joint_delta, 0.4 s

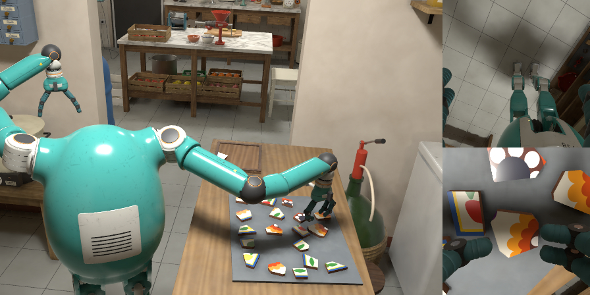R joints -58 43 76 72 73 -98 -3, -212 -739 63, -1 0 -100, 30 -95 0, 44, tips 0 -31 129, 12 30 130, -12 30 130. L joints 99 51 -50 96 -75 115 -18, 420 128 314, 0 0 -100, 0 -100 0, 126, tips 0 75 145, 12 -74 147, -12 -74 147. Torso joints 486. Base. Camera -1276 41 993, 83 -30 -46, -32 -95 4

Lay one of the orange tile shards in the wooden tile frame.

R511508492422490525460517t500492509i500509509m500508509 L500500500500500500499500 B500500500
